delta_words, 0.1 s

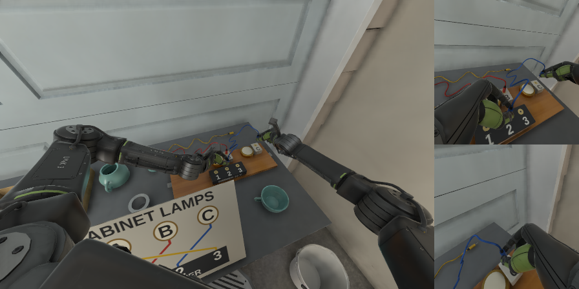R 212 531 563, -57 70 43, 61 1 79, 0, tips 12 37 124, 16 58 125, 7 45 64, -10 43 57, -22 42 52. L 40 526 411, 70 71 13, 21 -3 -98, 0, tips 13 -35 125, 17 -57 126, 7 -44 65, -10 -42 58, -22 -41 53. Base. Head 17 46. Camera 644, 0 72 70, 100 0 0

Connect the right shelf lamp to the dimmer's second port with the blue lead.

R left 1 down 20 away 4 tipaway 0 open 1t502507498i501493498m500500498r500500499l500500499 L down 20 away 2 tipaway 0 close 1t500493498i501507498m500500500r500500501l500501501 B500500500
